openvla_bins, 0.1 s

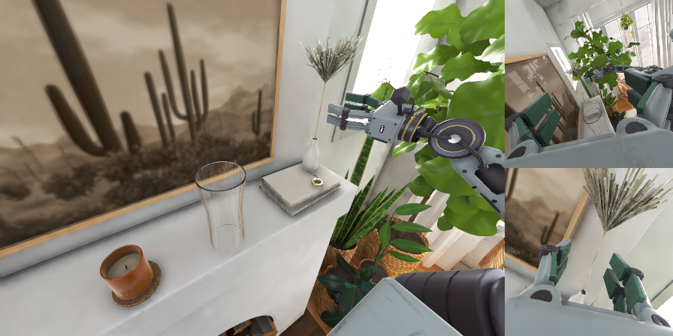R 236 -157 520, -64 -44 63, 76 -51 40, 68. L -238 -96 102, 86 -22 47, 50 58 -64, 112. Camera 471, 0 -83 -56

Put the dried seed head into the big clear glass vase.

127 124 133 129 128 129 154 128 128 128 128 128 128 255
